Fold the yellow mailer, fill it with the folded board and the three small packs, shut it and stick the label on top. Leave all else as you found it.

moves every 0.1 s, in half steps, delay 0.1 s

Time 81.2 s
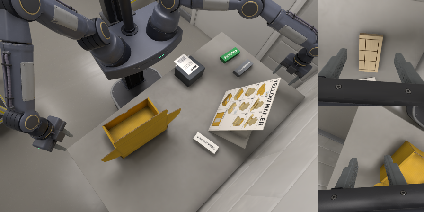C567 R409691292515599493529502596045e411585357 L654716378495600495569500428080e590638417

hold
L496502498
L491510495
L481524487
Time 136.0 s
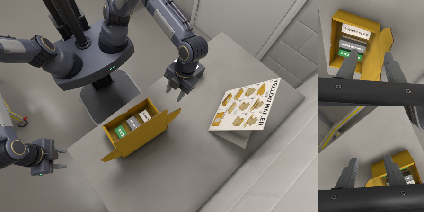C567 R415689275523597508476498597045e368614338 L516676331478596483568503427044e487619404

R609456493503470495500 L516532476495522504500
R605464498503468495500 L504524489497512503500
R595478504502468493500 L500508497
R573492509501474494500
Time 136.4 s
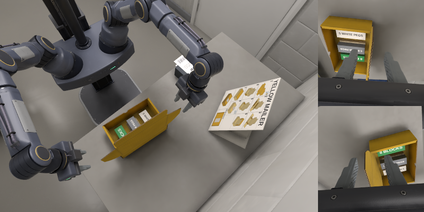C567 R438681274524596516454497589045e383624330 L520681326472595485557503418044e491626399

R544502513500482497500
R520504509500490497500
R507502505
hold
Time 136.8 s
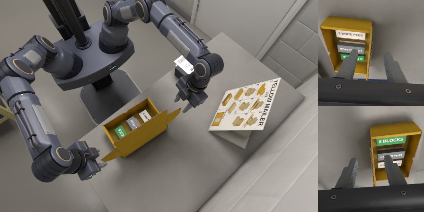C567 R447681276524595519444497583045e388628329 L520681326472595484557503418044e491626400

hold
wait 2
R497498503 L496500501
hold
hold
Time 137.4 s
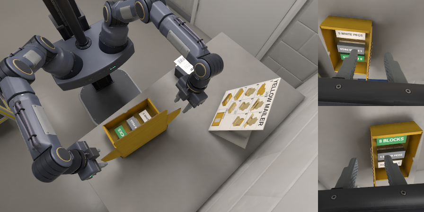C567 R447681276524595519444497583045e388628329 L520681326472595484557503418044e491626399

hold
hold
Le510506502
Le520508509
Le527512514
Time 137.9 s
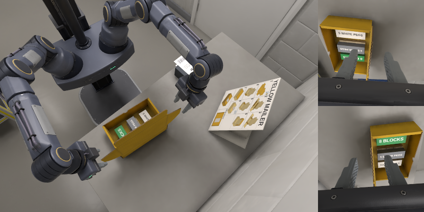C567 R447681275524595519444497583045e388628329 L520681325473595485557503418044e492626400

Le529514513
Le527516511
Le527518511
Le526522509
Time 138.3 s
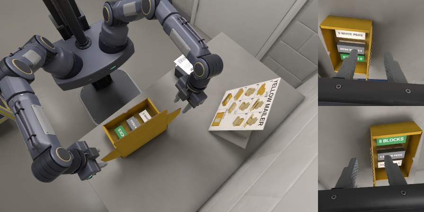C567 R447681276524595519444497583045e387628329 L520681325473595484557503418044e499629404

Le525522508
Le525524505
Le525526505
Le524526504
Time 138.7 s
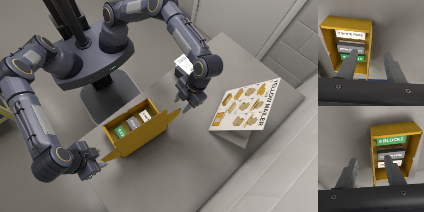C567 R447681276524595519444497583045e387628329 L520681325473595484557503418044e503632406

Le523528502
Le521530501
Le520532499
Le517532496
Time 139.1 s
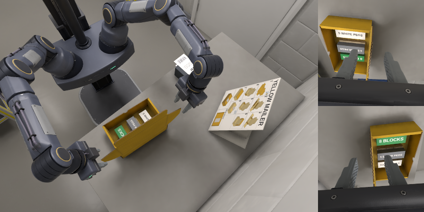C567 R447681276524595519444497583045e387628329 L520681326473595484557503418044e509639407

Le516532494
Le515534493
Le514536491
Le511534491
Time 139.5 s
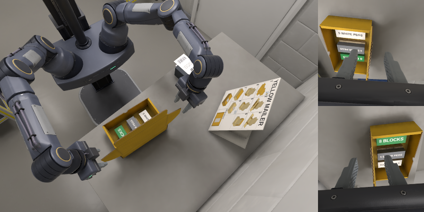C567 R447681276524595519444497583045e388628329 L520681325473595484557503418044e512643407

hold
hold
hold
hold
Re491514486
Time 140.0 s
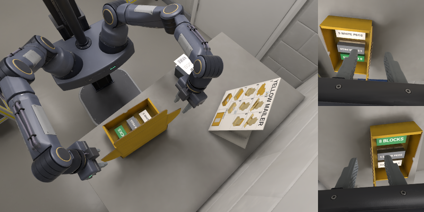C567 R447681276524595519444497583045e388628329 L520681326473595484557503418044e513647407

Re482518478
Re481520477
Re485520479
Re486522480
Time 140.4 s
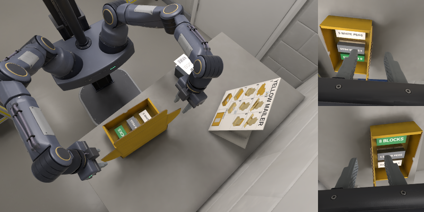C567 R447681276524595519444497583045e383631325 L520681325473595484557503418044e513647407

Re488524479
Re488526479
Re489528481
Re492528481
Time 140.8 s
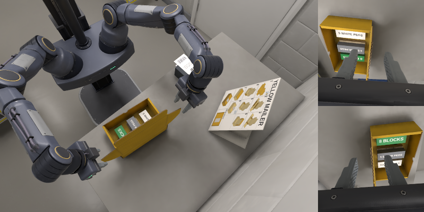C567 R447681275524595519444497583045e380634322 L520681326473595484557503418044e513647407

Re495528481
Re495530481
Re499532483
Re500532484
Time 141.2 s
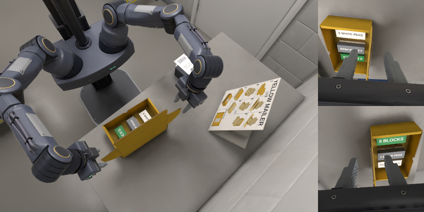C567 R447681276524595519444497583045e377640318 L520681326473595484557503418044e513647407

Re503532485
Re503534485
Re504534486
hold
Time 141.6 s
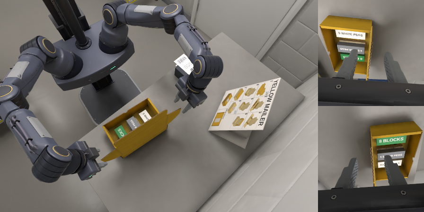C567 R447681276524595519444497583045e376646315 L520681326473595484557503418044e513647407

hold
hold
R501508504500498500486 L494510502499500498486
R504522507 L490522501
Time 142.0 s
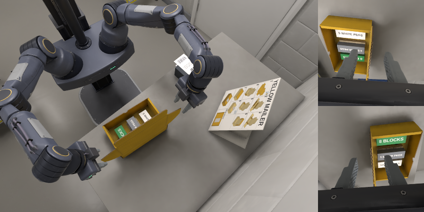C567 R447681276524595519444497583045e376648314 L520681326473595484557503418044e513647407

R506536510 L487536497500500500500e510522499
R509544514 L485544494e512530495
R509540511 L485540494e509524498
R505528509 L489526499
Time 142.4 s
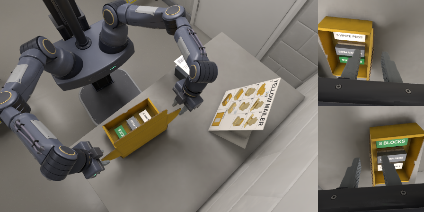C567 R449688277524595520443497582031e374651313 L517689325473595485557503418030e516651408

R501514507 L493514501
hold
hold
R498498501500500500470 L500498503500500500470
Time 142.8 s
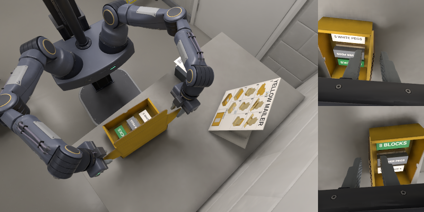C567 R449693278524595520443497582031e373653312 L516693324473595484557503418030e517653409

hold
R500500503 L498500501
hold
hold
R498498501
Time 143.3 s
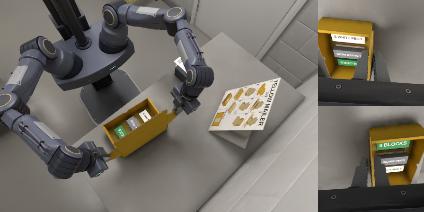C567 R450693278524595520443497582004e373653312 L516693324473595484557503418003e517653408

hold
hold
R495498509498520501500 L493498511502482499500
R490496516498542504500 L487496516503460497500
R489496525497562505500 L480496519505438493500
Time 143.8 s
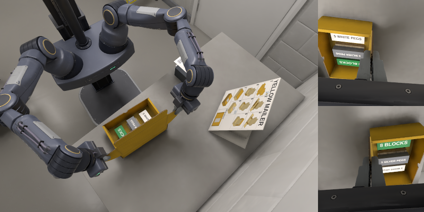C567 R449693278525595518448497585002e371652312 L516693324474595483561503421002e517652410

R490496532496576508500e456464513 L475496520508424494500e502462540
R495496538497586513500e471456519 L469498518510414494500e492456528
R499498540497590513500e491448523 L465498514510410494500e480448514
R505500543494594508500e499440530 L458500512505406491500e471440509
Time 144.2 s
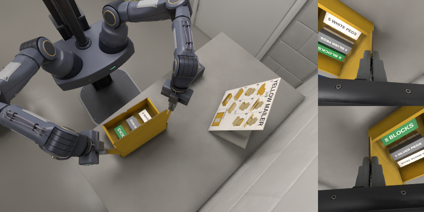C567 R448692285527596501509497600002e359642316 L510692328489596475596503472002e518641422

R504504546491590502500e504440533 L453502513499408490500e466442503
R507506546492588499500e515444534 L454506510496412493500e461448494
R509510542492580494500e523454530 L457510507492420494500e463456487
R505516540487564487500e510460528 L462516511484436493500
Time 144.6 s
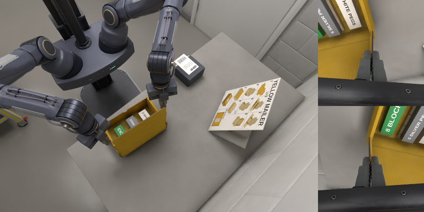C567 R449693293523596481563500577002e359632322 L502693330510596472595500531002e512632423

R497520537483542483500 L467520517477458491500
R488526533478522480500 L475526523473478486500
R483532530473508481500 L479532528472494482500
R479536528471500480500 L482536528472500479500
